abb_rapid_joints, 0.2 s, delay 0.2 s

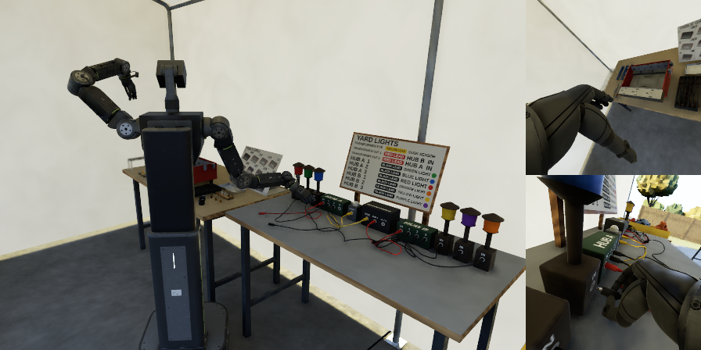R joints 16 13 62 67 -57 -62 109, 254 -701 853, 15 -48 -87, -84 -52 14, 3, tips 15 27 90, 15 48 92, 6 37 56, -8 35 49, -18 34 45. L joints -8 131 35 97 116 -70 30, 480 305 1427, 0 0 -100, -100 0 0, 81, tips 13 10 103, 18 -89 104, 3 -90 105, -11 -90 102, -24 -88 86. Torso joints 854. Base. Camera -1611 -324 1570, 96 -5 -28, -6 -100 0
T_ROB_R: MoveAbsJ [15.5,13.1,62.0,67.5,-56.8,-62.0,109.0], vmax, fine, tool0;
T_ROB_R: g_MoveTo 3.4;
T_ROB_R: Set_thumb [14.8,26.8,89.9];
T_ROB_R: Set_index [15.2,48.2,91.9];
T_ROB_R: Set_middle [5.5,37.4,55.8];
T_ROB_R: Set_ring [-8.2,34.9,49.1];
T_ROB_R: Set_little [-17.8,33.9,44.6];
T_ROB_L: MoveAbsJ [-8.4,130.6,34.6,97.5,116.3,-70.1,29.7], vmax, fine, tool0;
T_ROB_L: g_MoveTo 80.6;
T_ROB_L: Set_thumb [12.7,10.4,103.3];
T_ROB_L: Set_index [17.7,-89.1,104.2];
T_ROB_L: Set_middle [3.3,-89.5,105.2];
T_ROB_L: Set_ring [-10.6,-90.1,102.1];
T_ROB_L: Set_little [-23.6,-87.9,85.7];
Set_torso [854.0];
Set_base [0.0,0.0,0.0];

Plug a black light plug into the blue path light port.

T_ROB_R: g_MoveTo 0.4;
T_ROB_R: Set_thumb [15.1,30.2,89.2];
T_ROB_R: Set_index [15.8,44.0,89.6];
T_ROB_R: Set_middle [5.5,37.5,55.9];
T_ROB_R: Set_ring [-8.3,34.9,49.0];
T_ROB_R: Set_little [-17.9,34.5,44.2];
Set_base [0.0,-0.1,0.0];
